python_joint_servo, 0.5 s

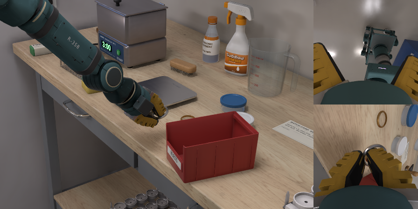R joints -47 72 -42 88 18 -3 105, 702 42 965, 70 1 -72, 72 0 70, 3. L joints 0 9 4 100 -22 73 10, 484 256 1248, 0 0 -100, 0 -100 0, 87. Torso joints 180. Camera 78 -866 1551, 51 73 -45, 82 -57 0
right.servo_j([-0.824, 1.264, -0.725, 1.540, 0.315, -0.054, 1.838])
right.gripper.move(0.003)
left.servo_j([0.007, 0.159, 0.062, 1.747, -0.376, 1.276, 0.172])
left.gripper.move(0.087)
torso.move(0.180)

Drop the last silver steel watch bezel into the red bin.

right.servo_j([-0.730, 1.070, -0.699, 1.581, 0.231, -0.014, 1.730])
right.gripper.move(0.000)
left.servo_j([0.007, 0.160, 0.063, 1.747, -0.377, 1.277, 0.172])
